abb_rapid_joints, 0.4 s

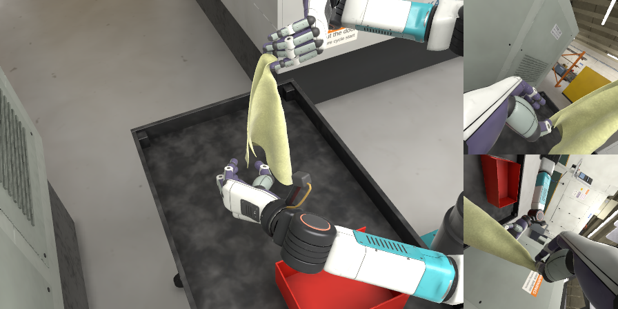R joints 92 49 -41 114 72 -67 -56, 586 -146 1235, 95 -6 -31, 4 100 -8, 0, tips 17 51 119, 22 64 123, 5 44 121, -13 49 119, -28 51 106. L joints 83 19 -59 58 123 -53 21, 676 -74 1058, -41 -86 -30, -91 42 1, 32, tips 15 -24 122, 21 -71 123, 4 -71 123, -12 -71 119, -27 -74 108. Torso joints 303. Camera 853 438 1698, -19 -64 -74, -93 36 -8
T_ROB_R: MoveAbsJ [91.6,49.2,-41.0,113.7,71.7,-67.2,-55.5], vmax, fine, tool0;
T_ROB_R: g_MoveTo 0.0;
T_ROB_R: Set_thumb [17.0,51.0,119.2];
T_ROB_R: Set_index [21.9,64.2,122.9];
T_ROB_R: Set_middle [4.5,43.8,121.3];
T_ROB_R: Set_ring [-12.8,49.4,119.4];
T_ROB_R: Set_little [-28.1,51.2,106.5];
T_ROB_L: MoveAbsJ [83.2,19.0,-58.5,58.5,122.6,-52.7,21.2], vmax, fine, tool0;
T_ROB_L: g_MoveTo 31.7;
T_ROB_L: Set_thumb [15.0,-24.2,121.9];
T_ROB_L: Set_index [21.2,-70.7,123.2];
T_ROB_L: Set_middle [3.9,-70.9,123.0];
T_ROB_L: Set_ring [-12.2,-71.4,119.2];
T_ROB_L: Set_little [-27.2,-73.9,107.7];
Set_torso [303.1];

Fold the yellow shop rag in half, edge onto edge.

T_ROB_R: MoveAbsJ [91.5,49.1,-41.1,113.6,71.7,-67.2,-55.6], vmax, fine, tool0;
T_ROB_R: Set_thumb [16.6,53.7,117.7];
T_ROB_R: Set_index [21.1,55.9,121.2];
T_ROB_R: Set_middle [4.4,44.1,121.0];
T_ROB_R: Set_little [-28.1,51.2,106.6];
T_ROB_L: MoveAbsJ [83.2,18.9,-58.5,58.3,122.7,-52.7,21.1], vmax, fine, tool0;
T_ROB_L: g_MoveTo 31.6;
T_ROB_L: Set_thumb [15.2,-24.5,121.9];
T_ROB_L: Set_index [21.1,-71.5,123.1];
T_ROB_L: Set_middle [3.9,-71.0,123.0];
T_ROB_L: Set_ring [-12.2,-71.5,119.2];
T_ROB_L: Set_little [-27.0,-73.9,107.8];
